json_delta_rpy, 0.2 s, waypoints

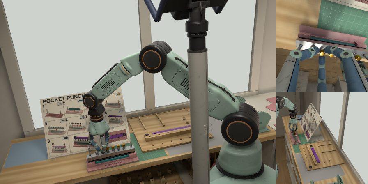R 437 382 83, -2 -1 -100, -51 -86 2, 17, tips 0 -16 146, 14 8 147, -15 8 147. Base. Camera -601 646 787, 84 -38 -38, -44 -90 -7

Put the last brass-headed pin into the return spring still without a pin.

{"arm": {"position": {"x": 0.0, "y": 0.0, "z": 2.0}, "thumb": {"thumb_x": 0.0, "thumb_y": -0.3, "thumb_z": 0.3}, "index": {"index_x": 1.2, "index_y": 0.6, "index_z": -0.1}, "middle": {"middle_x": -0.1, "middle_y": 0.2, "middle_z": -0.1}}, "base": {"forward": 0.0, "left": -0.5, "turn_left": 0.0}}
